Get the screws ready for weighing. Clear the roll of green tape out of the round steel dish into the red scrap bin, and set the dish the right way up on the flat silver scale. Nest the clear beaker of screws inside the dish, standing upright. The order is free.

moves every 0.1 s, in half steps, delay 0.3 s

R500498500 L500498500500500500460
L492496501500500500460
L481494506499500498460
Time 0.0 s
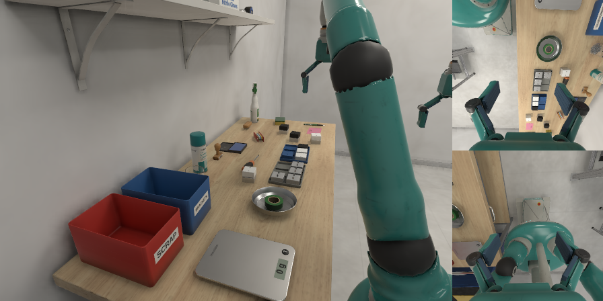C523 R638554401500600500593500463096e671514340 L567534420500600500407500537096e557512359

R499496498 L469510513498500496500
L456538520498500496460
L448562521498500494460
L441574520497500493467
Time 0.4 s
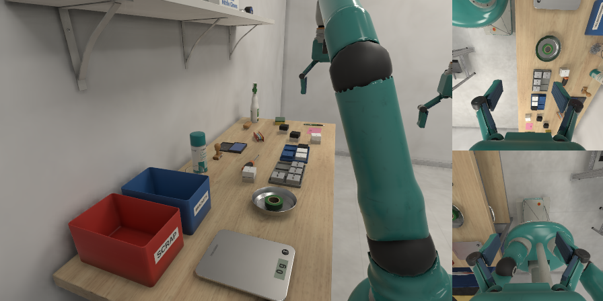C523 R638555401500600500593500463096e671514340 L564534421501600500407501537082e557512360

L440578518497500493500
L442580517498500490500
L441582520498500490500
L440582523496500491500
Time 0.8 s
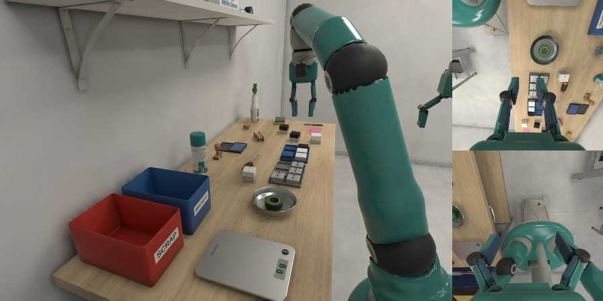C523 R638554401500600500593500463096e671514340 L552549425506600497407507537028e555513359

L442582522496500491500
L442582517496500491500
L441582515496500491500
L444582517496500491500
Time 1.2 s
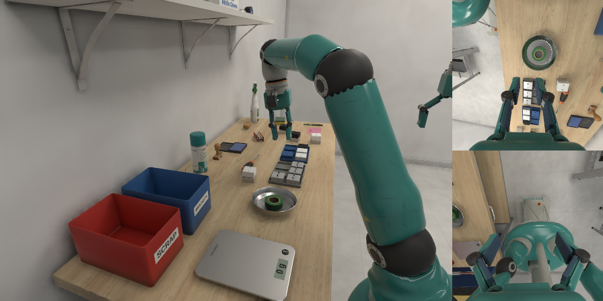C523 R638554401500600500593500463096e671514340 L539568430515599494408516537028e552515364

L447584520496500491500
L449584519497500493500
L453580517498500494500
L460574514498500496500
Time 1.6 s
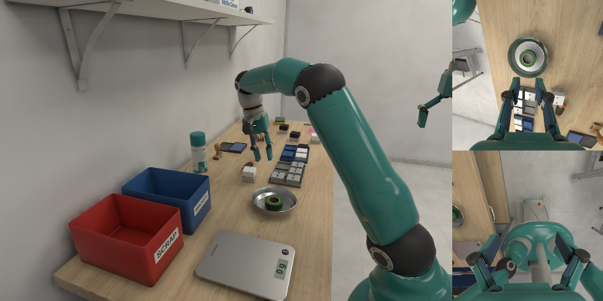C523 R638554401500600500593500463096e671514340 L527587434523597491410525536028e546522374

L474560511498500496500
L487544505
L496524500
L499508498
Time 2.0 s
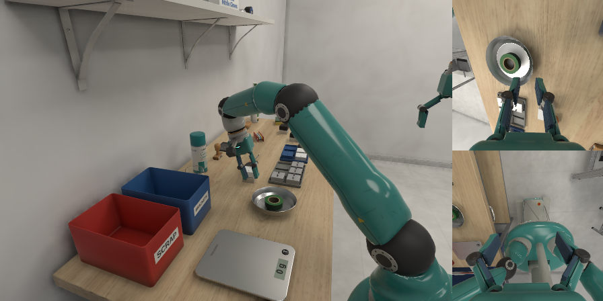C523 R638554401500600500593500463096e671514340 L517605438528595488412530535028e538532384

hold
hold
hold
hold
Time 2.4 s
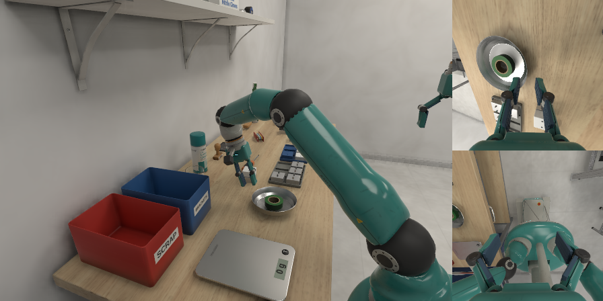C523 R638554401500600500593500463096e671514340 L516610438529595488412531535028e536535386

hold
L499492498
hold
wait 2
L505512496
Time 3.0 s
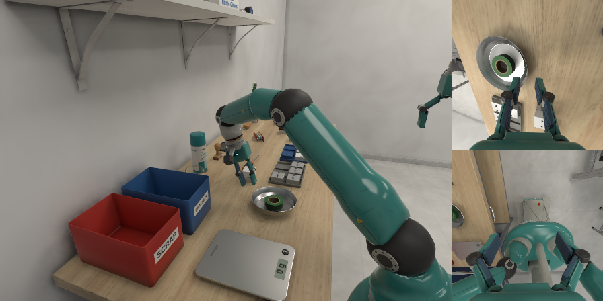C523 R638554401500600500593500463096e671514340 L516610438528595488412531535028e536535386

L510528492
L511540491
L512544493
L513540495
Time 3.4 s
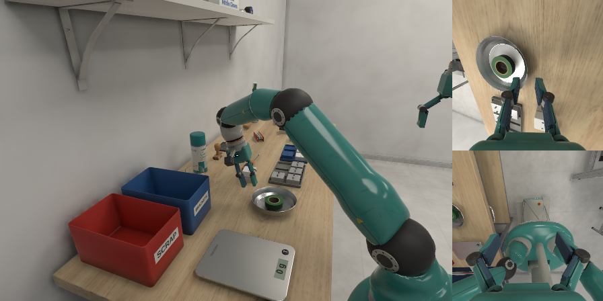C523 R638554401500600500593500463096e671514340 L517612438528595488412531535028e536535386

L509528496
L505512496
hold
hold
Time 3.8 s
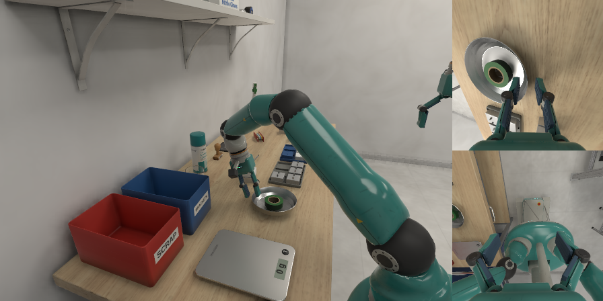C523 R638554401500600500593500463096e671514340 L520621436529595488412531535028e536536386

hold
L500496500500500500472
hold
hold
hold
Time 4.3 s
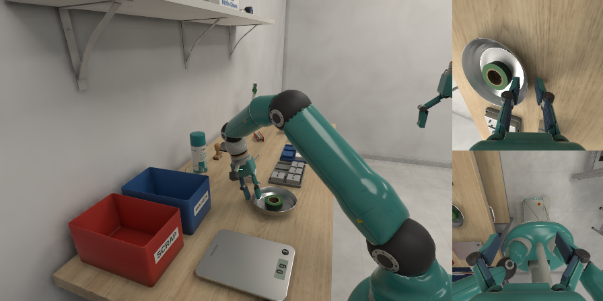C523 R638554401500600500593500463096e671514340 L520623436528595488412531535028e536536386

hold
hold
hold
hold
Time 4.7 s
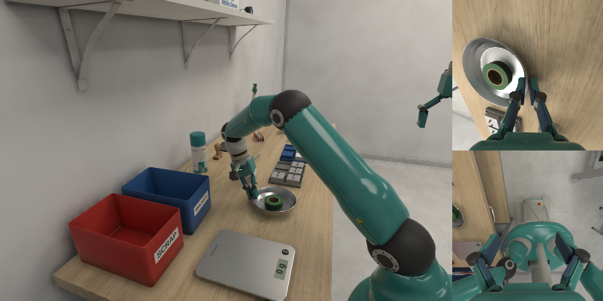C523 R638554401500600500593500463096e671514340 L520622436528595488412531535005e536536386

L499472498
L497446499
L497434499
L497438499
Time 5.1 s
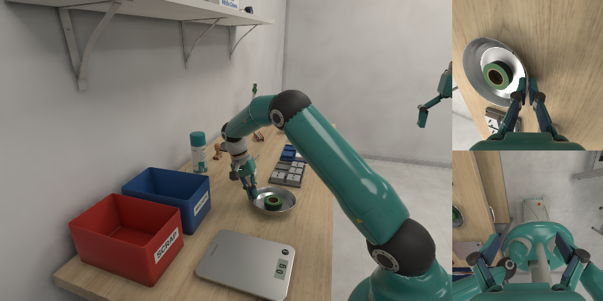C523 R638554401500600500593500463096e671514340 L520622436528595488412531535005e536536386

L498460501
hold
hold
hold
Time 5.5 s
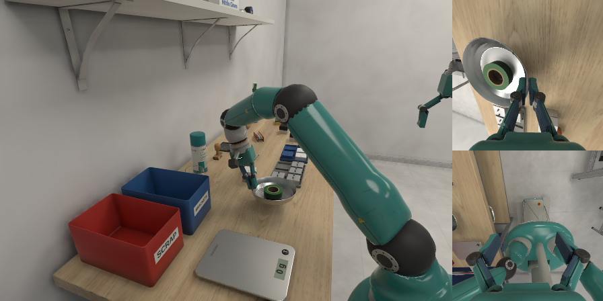C523 R638554401500600500593500463096e671514340 L520610436528595488412530535005e538532384

L495480489
L490466476
L480466456
L469474439499500498500
